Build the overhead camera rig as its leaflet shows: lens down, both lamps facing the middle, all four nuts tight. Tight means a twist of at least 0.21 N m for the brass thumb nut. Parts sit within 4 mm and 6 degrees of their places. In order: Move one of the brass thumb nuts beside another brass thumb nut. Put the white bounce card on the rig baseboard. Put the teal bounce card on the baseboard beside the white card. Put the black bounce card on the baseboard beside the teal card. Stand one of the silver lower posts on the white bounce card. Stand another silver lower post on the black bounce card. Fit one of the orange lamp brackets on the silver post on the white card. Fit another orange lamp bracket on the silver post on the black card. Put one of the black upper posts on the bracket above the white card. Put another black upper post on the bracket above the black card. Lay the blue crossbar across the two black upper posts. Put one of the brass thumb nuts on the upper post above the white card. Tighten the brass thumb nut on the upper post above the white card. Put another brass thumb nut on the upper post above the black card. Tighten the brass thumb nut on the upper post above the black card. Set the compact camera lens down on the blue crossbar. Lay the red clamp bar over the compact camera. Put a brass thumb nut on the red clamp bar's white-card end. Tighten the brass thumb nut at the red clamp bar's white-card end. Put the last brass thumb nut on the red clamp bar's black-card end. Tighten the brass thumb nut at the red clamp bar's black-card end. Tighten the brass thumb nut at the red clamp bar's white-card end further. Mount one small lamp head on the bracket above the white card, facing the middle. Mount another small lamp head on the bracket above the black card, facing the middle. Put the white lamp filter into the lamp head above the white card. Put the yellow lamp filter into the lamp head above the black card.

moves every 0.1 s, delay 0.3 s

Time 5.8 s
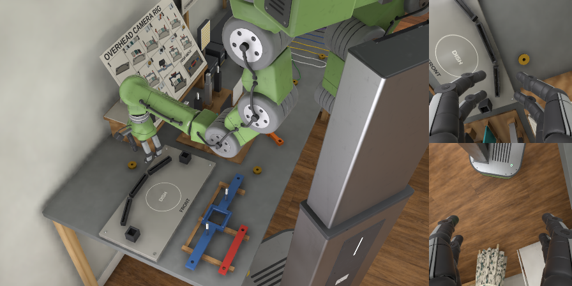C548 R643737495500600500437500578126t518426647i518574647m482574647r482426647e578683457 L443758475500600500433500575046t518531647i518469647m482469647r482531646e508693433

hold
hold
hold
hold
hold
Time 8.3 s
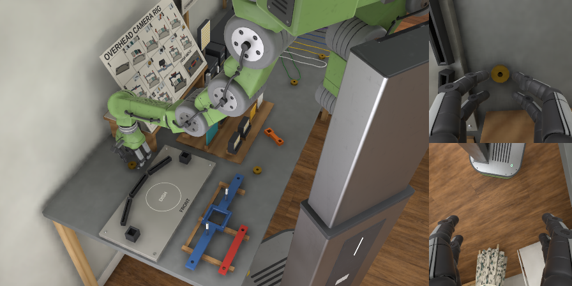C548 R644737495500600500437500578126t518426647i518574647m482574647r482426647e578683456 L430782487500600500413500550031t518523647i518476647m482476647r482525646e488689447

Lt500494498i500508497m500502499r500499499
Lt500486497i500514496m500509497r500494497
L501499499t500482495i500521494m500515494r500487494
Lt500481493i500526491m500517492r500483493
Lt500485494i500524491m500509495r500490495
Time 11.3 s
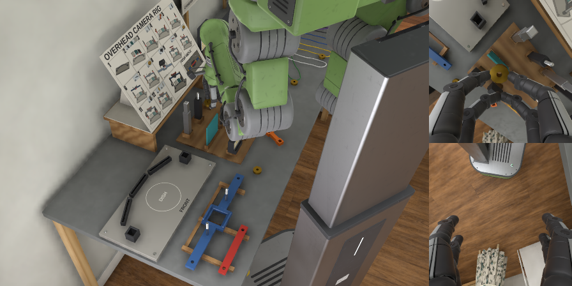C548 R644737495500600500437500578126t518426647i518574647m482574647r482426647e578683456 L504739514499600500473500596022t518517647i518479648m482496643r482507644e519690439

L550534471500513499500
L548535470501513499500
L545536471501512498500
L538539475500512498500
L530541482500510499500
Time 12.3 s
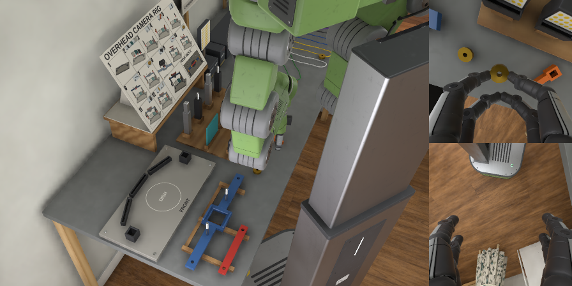C548 R644737495500600500437500578126t518426647i518574647m482574647r482426647e578683456 L547772495499600500511500599022t518517647i518479648m482496643r482507644e521697424

Lt500490496i500517494m500503499r500497499
Lt500491497i500515495m500501500r500499500
L500502500
L500505500
L500506500
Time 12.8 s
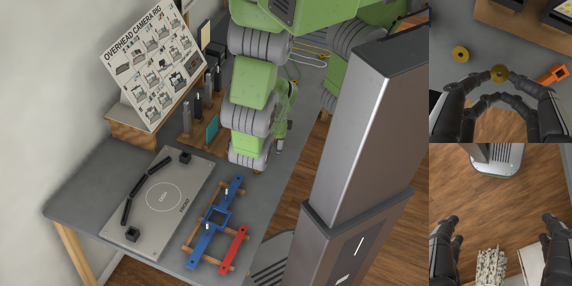C548 R644737495500600500437500578126t518426647i518574647m482574647r482426647e578683456 L548775494500600501512499599023t518517647i518479648m482495644r482507644e521697424

L500506500
L500506500
L500506500
L500505500
L500505500
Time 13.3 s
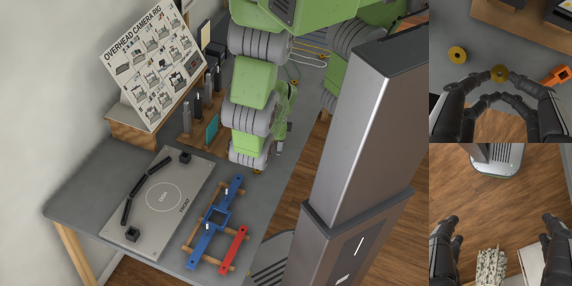C548 R644737495500600500437500578126t518426647i518574647m482574647r482426647e578683456 L548778495500600501512499599023t518518647i518479648m482494644r482508644e521697425

L500505500
L501505500
L501505499
L500505499
L500503500
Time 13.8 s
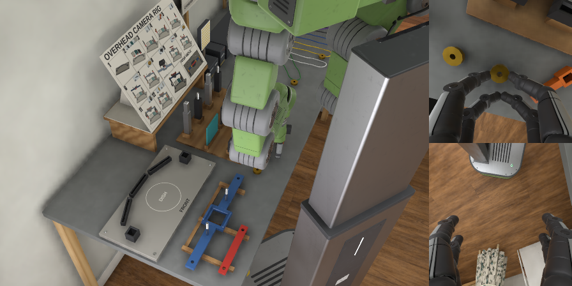C548 R644737495500600500437500578126t518426647i518574647m482574647r482426647e578683456 L548781495500600501512499599023t518518647i518479648m482494644r482508644e521697426

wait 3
Lt500495498i500507498m500501499r500499499
Lt500501500i500501500m500501500r500499500
L500499500i500499500m500499500r500501500
Lt500501500i500499500m500498500r500502500
Lt500501500i500498500m500497500r500503500
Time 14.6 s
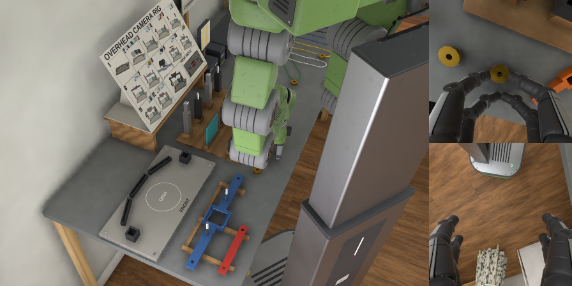C548 R644737495500600500437500578126t518426647i518574647m482574647r482426647e578683456 L548782495500600501512499599025t518519648i518478648m482494644r482508644e521698426

L500498499t500503500i500497500m500497500r500503500
L500492499t500507499i500493499m500486501r500512501
L499485500500499500500t500511499i500490499m500480502r500518502
L498475505500493500500i500492499m500481502r500517502
L495468511499486500500t500495499i500507499m500497501r500502501
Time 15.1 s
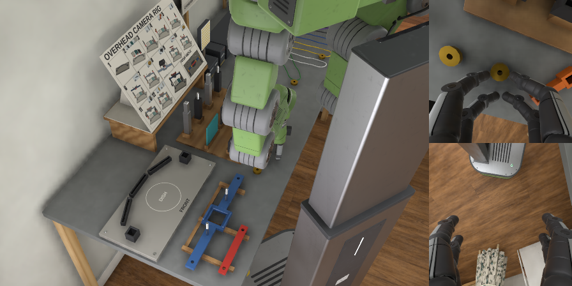C548 R644737495500600500437500578126t518426647i518574647m482574647r482426647e578683456 L548782495500600501512499599031t518521648i518475648m482491644r482512644e521698426

L487466526499479500500t500494500i500506500
L478468539500474500500i500506499m500504500r500495500
L472471547500471500500t500499500i500502499r500499500
L470473550500471501500t500495499i500508498m500507499r500493499
L469474551499471501500t500498500i500502500m500501500r500499500
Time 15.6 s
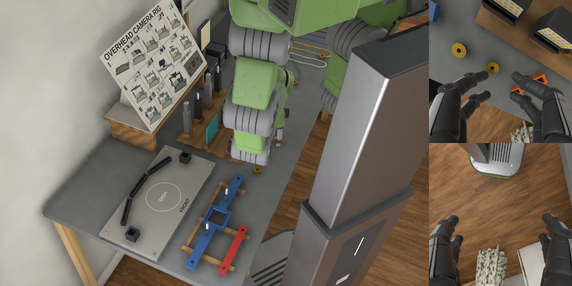C548 R644737495500600500437500578126t518426647i518574647m482574647r482426647e578683456 L543766505501600501484499599034t518524647i518474647m482477646r482523646e523696431

L470475550500472501500t500497499i500503499m500503499r500496499
L472478546500474500500t500501501i500499501m500497501r500503501
L476481541500477501500
L483485529500485501500
L489489518501492501500m500499500r500501500
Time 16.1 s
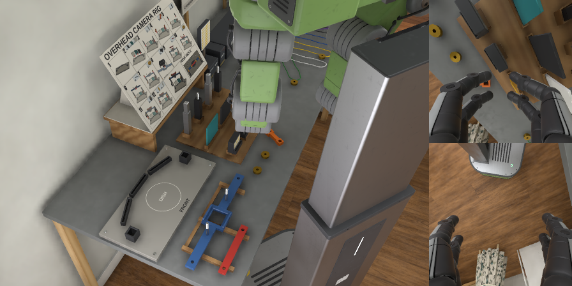C548 R644737495500600500437500578126t518426647i518574647m482574647r482426647e578683456 L527753530501600500438500578027t518521646i518479646m482480646r482519646e523691454

L495495507
hold
hold
hold
hold
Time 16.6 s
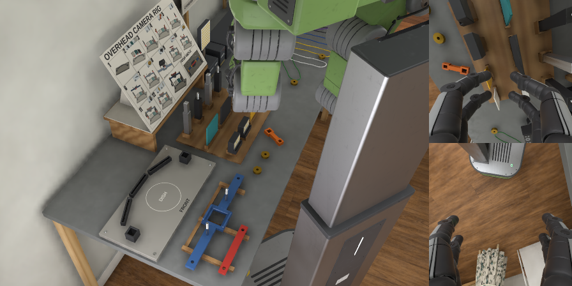C548 R644737495500600500437500578126t518426647i518574647m482574647r482426647e578683456 L522749540500600500427499568029t518522647i518477647m482478647r482522647e521687463

B501493506
B503482517
B505469529
B507459538
B509451545
